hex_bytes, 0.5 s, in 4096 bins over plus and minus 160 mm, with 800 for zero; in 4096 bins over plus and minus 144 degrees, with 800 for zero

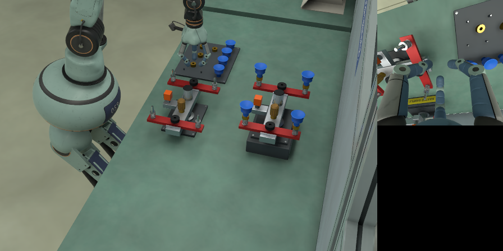R 11 1101 1589, 0 100 -2, 87 1 49, 36, tips 0 -26 146, 23 13 146, -23 13 146. Base. Camera 1230, -1 66 75, 100 1 0

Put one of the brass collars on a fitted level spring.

D15AA0A677FC80588FBE7800800800800800800800800800800800800
